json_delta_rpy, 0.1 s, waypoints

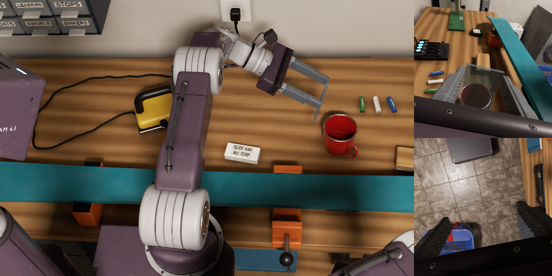R 402 59 326, 0 0 -100, 0 100 0, 110. L 321 631 214, 88 -20 -44, -25 -97 -7, 59. Camera 242 -214 1266, -14 55 -82, 99 9 -11

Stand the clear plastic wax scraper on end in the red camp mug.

{"right": {"position": {"x": -0.3, "y": -0.2, "z": -0.1}, "rotation": {"roll": 0.1, "pitch": 0.0, "yaw": 0.0}}, "left": {"position": {"x": 23.1, "y": -3.1, "z": 7.9}, "rotation": {"roll": -4.7, "pitch": -3.6, "yaw": 4.2}, "grip": 0.44}}
